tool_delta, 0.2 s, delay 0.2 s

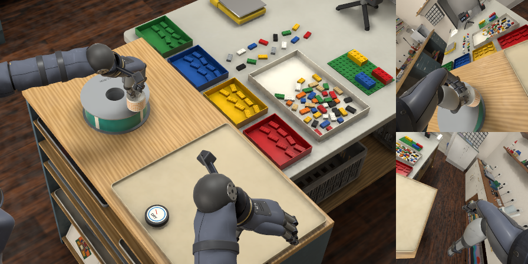R 145 1052 683, 0 100 0, 95 0 30, 96, tips 15 -12 123, 21 106 124, 4 106 125, -13 107 122, -28 104 102. L -139 1214 1252, 2 100 4, -54 5 -84, 8, tips 15 -33 124, 21 -56 126, 4 -56 126, -12 -50 122, -28 -52 109. Camera 2218, 2 74 67, 100 -3 0

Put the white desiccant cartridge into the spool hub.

R500500500 L431485505500500500492t501490497i499507498m500503499r500500500l500500500
